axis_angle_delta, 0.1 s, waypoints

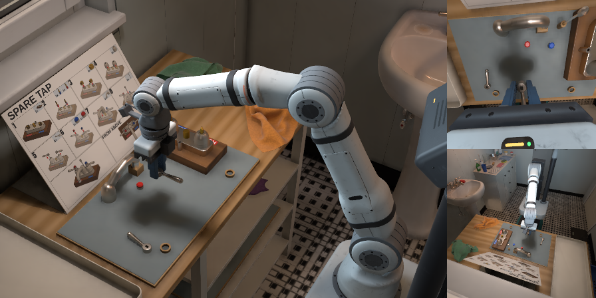R 591 115 139, 0 0 -100, 5 -100 0, 21. Base. Camera -123 968 1215, 39 -63 -67, -84 -54 1

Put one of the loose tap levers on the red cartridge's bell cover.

position: -0.3 -2.9 0.9; rotation: -0.22 -0.56 0.80 1.2; gripper: 1.0
base: 0.0 0.0 0.0
